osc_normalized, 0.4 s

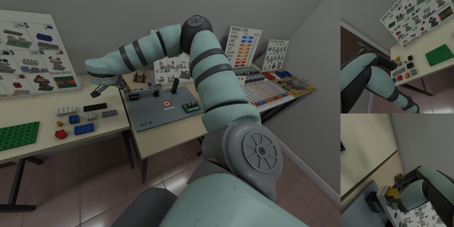R 574 -293 889, -16 -47 -87, 93 -36 2, 15, tips 11 26 104, 17 53 106, 4 54 105. L 491 254 1101, 0 0 -100, -100 0 0, 81, tips 13 10 103, 18 -89 104, 3 -90 105. Base. Head -49 41. Camera 173 -62 1261, 32 -57 -75, -73 -65 19

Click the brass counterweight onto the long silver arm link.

[0.003, -0.001, 0.048, 0.000, 0.000, 0.000, 0.99, 0.000, 0.000, 0.000, 0.000, 0.000, 0.000, 0.000, 0.000, 0.000, 0.003, -0.002, -0.001, 0.000, 0.000, 0.000, -1.00, 0.000, 0.000, 0.000, 0.000, 0.000, 0.000, 0.000, 0.000, 0.000, 0.000, 0.000, 0.000, 0.000, 0.000]
